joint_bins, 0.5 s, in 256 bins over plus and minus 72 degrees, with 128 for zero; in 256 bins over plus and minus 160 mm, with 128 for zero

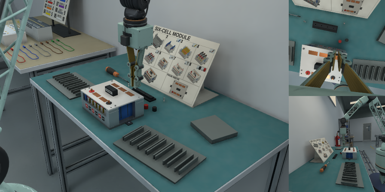R joints 72 24 109 1 47 11, 246 -650 144, 2 -1 -100, -99 -10 -2, 8. Torso joints 10. Camera -680 3 668, 71 -53 -46, -60 -80 0

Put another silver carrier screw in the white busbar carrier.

132 127 133 127 124 116 0 128
